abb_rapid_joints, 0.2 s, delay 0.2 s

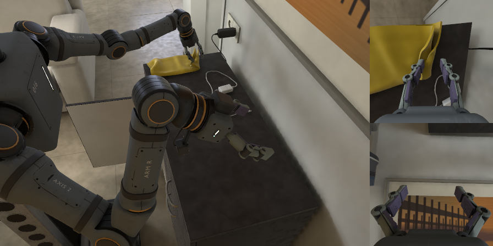R joints 47 29 119 30 -104 14, 598 -298 1265, 85 0 -53, -1 100 -1, 106. L joints 55 29 39 20 -78 -115, 676 507 919, 33 7 -94, 94 -5 32, 43. Torso joints 724. Camera 388 -619 1671, 13 67 -73, 98 -21 -1
T_ROB_R: MoveAbsJ [47.5,29.1,118.6,29.7,-104.4,13.5], vmax, fine, tool0;
T_ROB_R: g_MoveTo 105.9;
T_ROB_L: MoveAbsJ [55.2,28.9,39.2,19.5,-78.1,-114.7], vmax, fine, tool0;
T_ROB_L: g_MoveTo 43.2;
Set_torso [724.3];

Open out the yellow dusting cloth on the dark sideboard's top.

T_ROB_R: MoveAbsJ [47.5,28.9,118.6,29.5,-104.4,13.4], vmax, fine, tool0;
T_ROB_L: MoveAbsJ [59.5,29.7,43.9,18.3,-87.3,-114.0], vmax, fine, tool0;
T_ROB_L: g_MoveTo 44.0;
